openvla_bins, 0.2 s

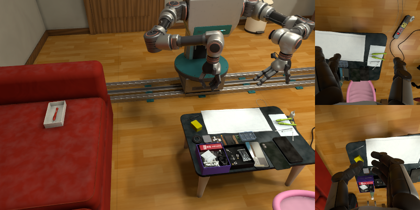R 269 -104 1191, 1 75 66, 100 -6 5, 18, tips 0 -19 145, 23 17 147, 0 17 147, -23 18 147. L 631 -123 1214, 1 76 66, 100 -6 6, 126, tips 0 76 145, 23 -102 130, 0 -74 147, -23 -102 130. Base. Camera 1192, -1 -75 -66

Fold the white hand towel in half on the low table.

128 128 128 128 128 128 71 128 118 131 128 140 130 128 139 130 128 140 130 128 128 128 128 128 128 255 128 128 128 128 128 128 128 128 128 128 128 128 128 128 128
